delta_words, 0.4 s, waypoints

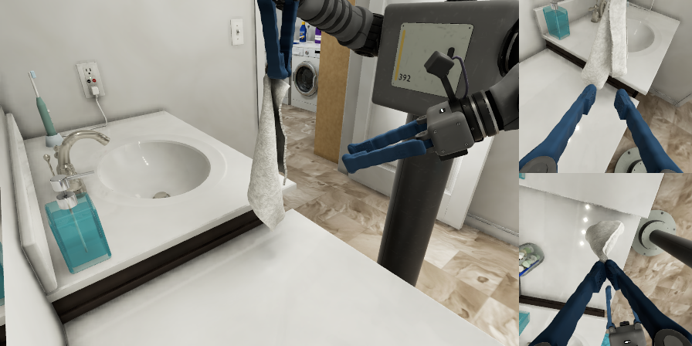R 31 92 529, 0 100 0, 49 0 87, 0. L 158 226 471, -78 50 37, 42 0 91, 30. Camera 1301, -1 47 88, 100 3 0

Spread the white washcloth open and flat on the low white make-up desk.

R right 0
